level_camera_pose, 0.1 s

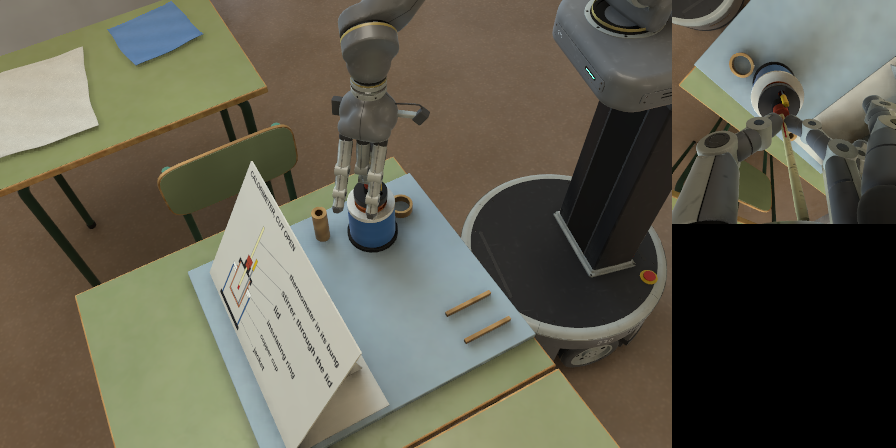R -10 853 749, -4 99 -12, -29 -12 -95, 0, tips 0 -14 175, 30 98 175, 0 9 178, -30 103 173. Base. Camera 1827, -7 80 59, 100 8 0
R498713437496599488471488405000t500500500i500500500m500500500r500500500 B500500500

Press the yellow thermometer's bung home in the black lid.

R498714437t500518492m500470483r500505497
